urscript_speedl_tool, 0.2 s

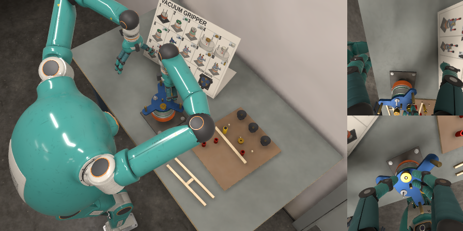R -23 1129 777, -1 100 0, 25 0 -97, 29, tips 0 -24 146, 12 22 146, -12 23 147. L -168 1120 931, -1 100 0, 82 1 57, 126, tips 0 84 140, 12 -83 141, -12 -83 141. Base. Camera 1284, 0 86 51, 100 0 0

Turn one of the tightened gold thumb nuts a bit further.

speedl(in_tool([0.003, 0.005, 0.026, -0.01, 0.04, -0.03]), a=5) # right
rq_move(195) # right
set_thumb([0.000, 0.000, 0.000]) # right
set_index([0.000, 0.000, 0.000]) # right
set_middle([0.000, 0.000, 0.000]) # right
speedl(in_tool([0.000, 0.000, 0.000, 0.00, 0.00, 0.00]), a=5) # left
rq_move(0) # left
set_thumb([0.000, 0.000, 0.000]) # left
set_index([0.000, 0.000, 0.000]) # left
set_middle([0.000, 0.000, 0.000]) # left
set_base([0.000, 0.000, 0.00])
